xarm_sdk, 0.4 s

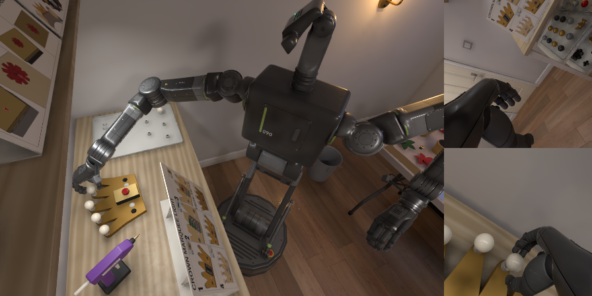R 488 -586 62, -1 0 -100, 74 -68 0, 38, tips 15 20 125, 24 74 126, 6 73 125, -10 40 62, -22 40 57. L 113 434 162, 36 27 -89, -77 63 -11, 60, tips 15 -9 124, 21 -84 125, 4 -84 125, -12 -85 122, -27 -84 111. Base. Camera 632 90 896, -58 -31 -75, -53 85 5
right.set_servo_cartesian([488.1, -585.7, 62.0, -179.7, 0.6, 47.5])
right.set_gripper_position(338)
right.move_thumb(14.6, 20.2, 124.6)
right.move_index(24.0, 73.8, 125.7)
right.move_middle(6.3, 72.9, 125.1)
right.move_ring(-9.9, 40.0, 62.5)
right.move_little(-21.7, 39.9, 57.2)
left.set_servo_cartesian([113.1, 434.0, 162.1, -172.8, 25.7, -126.2])
left.set_gripper_position(532)
left.move_thumb(15.3, -9.3, 124.4)
left.move_index(21.0, -84.5, 125.4)
left.move_middle(4.1, -84.2, 125.1)
left.move_ring(-12.4, -85.1, 121.6)
left.move_little(-26.6, -83.6, 110.7)
base.move(0.0, 0.0, 0.0)

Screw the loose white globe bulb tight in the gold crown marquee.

right.set_servo_cartesian([490.0, -586.4, 62.7, -180.3, 0.1, 74.3])
right.set_gripper_position(339)
right.move_thumb(14.6, 19.5, 124.7)
right.move_index(24.0, 74.2, 125.7)
right.move_middle(6.3, 72.9, 125.0)
right.move_ring(-9.9, 39.9, 65.9)
right.move_little(-21.0, 38.9, 59.6)
left.set_servo_cartesian([113.4, 433.7, 162.2, -172.8, 25.6, -126.2])
left.move_thumb(15.4, -9.0, 124.4)
left.move_index(21.0, -84.1, 125.6)
left.move_middle(4.1, -84.0, 124.8)
left.move_ring(-12.4, -85.8, 121.6)
left.move_little(-27.5, -86.8, 109.2)
base.move(0.1, 0.1, 0.0)
